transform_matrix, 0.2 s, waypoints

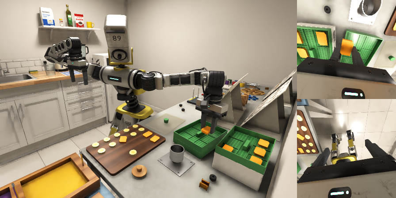R 281 -111 262, 0 0 -100, 0 -100 0, 110. L 191 606 143, 0 0 -100, -33 -95 0, 33. Base. Camera 809 716 486, -78 -51 -35, -55 83 0
right matrix: 1.000 -0.001 0.000 0.281 -0.001 -1.000 0.001 -0.111 0.000 -0.001 -1.000 0.262; gripper: 0.110
left matrix: 0.945 -0.326 0.003 0.191 -0.326 -0.945 -0.004 0.606 0.004 0.002 -1.000 0.143; gripper: 0.033
base: 0.000 0.000 0.000

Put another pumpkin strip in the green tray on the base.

right matrix: 1.000 0.000 0.000 0.281 0.000 -1.000 0.000 -0.111 0.000 0.000 -1.000 0.262
left matrix: 0.968 -0.251 -0.005 0.163 -0.251 -0.968 -0.003 0.641 -0.004 0.004 -1.000 0.143; gripper: 0.027
